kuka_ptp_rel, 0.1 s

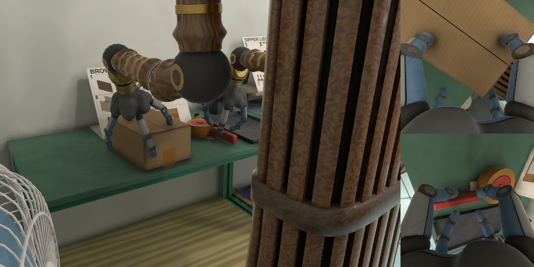R joints 24 -13 -15 102 -1 -69 38, 529 -269 873, 34 -1 -94, 63 -73 24, 67, tips 0 -44 179, 43 0 179, 0 43 179, -44 0 178. L joints 11 -9 -16 102 16 -78 83, 530 91 908, 23 -34 -91, -22 -93 29, 191, tips 0 105 179, 105 -1 179, 0 -105 179, -105 0 179. Torso joints 658. Base. Camera -439 622 1296, 73 -59 -33, -63 -78 1

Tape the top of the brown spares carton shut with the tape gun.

R: PTP_REL {A1 0.00, A2 0.28, A3 0.11, A4 -1.65, A5 0.12, A6 1.39, A7 -0.08}
R: GRIP(68.1)
L: GRIP(175.4)
